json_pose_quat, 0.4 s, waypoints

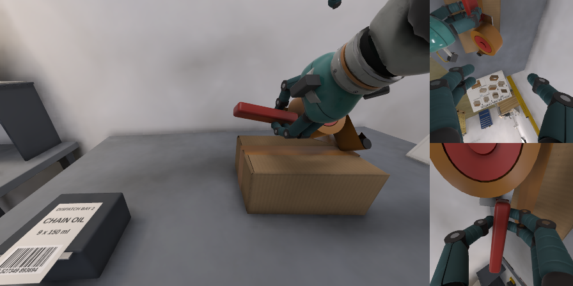R 502 -136 984, 80 12 -59, -59 -8 -80, 16, tips 0 -19 145, 12 17 147, -12 13 145. L 511 -170 1189, 33 -47 -82, 93 -1 38, 87, tips 0 52 145, 12 -51 147, -12 -51 146. Base. Head 0 26. Camera 200 1 1073, 90 0 -44, 0 -100 0
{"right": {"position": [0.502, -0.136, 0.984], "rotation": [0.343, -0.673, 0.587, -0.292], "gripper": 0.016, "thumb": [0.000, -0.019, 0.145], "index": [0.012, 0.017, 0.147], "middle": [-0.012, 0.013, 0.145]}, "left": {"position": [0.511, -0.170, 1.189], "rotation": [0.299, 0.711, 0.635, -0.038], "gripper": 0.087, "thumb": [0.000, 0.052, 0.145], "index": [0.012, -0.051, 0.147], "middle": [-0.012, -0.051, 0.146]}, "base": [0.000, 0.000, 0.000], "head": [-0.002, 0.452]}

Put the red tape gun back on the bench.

{"right": {"position": [0.502, -0.137, 0.985], "rotation": [0.342, -0.674, 0.585, -0.295], "gripper": 0.001, "thumb": [0.000, 0.001, 0.137], "index": [0.012, -0.006, 0.137], "middle": [-0.012, -0.001, 0.140]}, "left": {"position": [0.510, -0.171, 1.189], "rotation": [0.298, 0.711, 0.635, -0.038]}, "base": [0.004, -0.051, 0.018]}
